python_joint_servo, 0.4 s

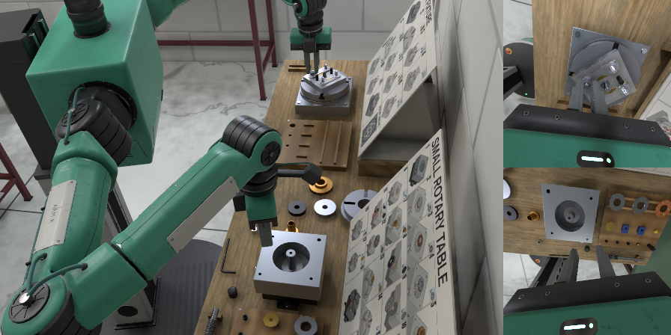R joints 108 90 -94 131 -80 101 -139, 377 -421 204, 0 0 -100, 3 -100 0, 30. L joints 94 53 -98 110 -89 85 135, 546 255 109, 0 0 -100, 98 -22 0, 12. Torso joints 634. Base. Camera 410 -1024 906, -5 74 -67, 99 -4 -12
right.servo_j([1.888, 1.562, -1.633, 2.285, -1.401, 1.761, -2.432])
right.gripper.move(0.030)
left.servo_j([1.646, 0.918, -1.707, 1.928, -1.559, 1.482, 2.356])
left.gripper.move(0.012)
torso.move(0.634)
base.move(0.000, 0.000, 0.000)

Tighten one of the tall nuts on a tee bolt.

right.servo_j([1.889, 1.560, -1.632, 2.283, -1.399, 1.763, -2.432])
left.servo_j([1.644, 0.916, -1.709, 1.923, -1.560, 1.481, 1.589])
left.gripper.move(0.000)
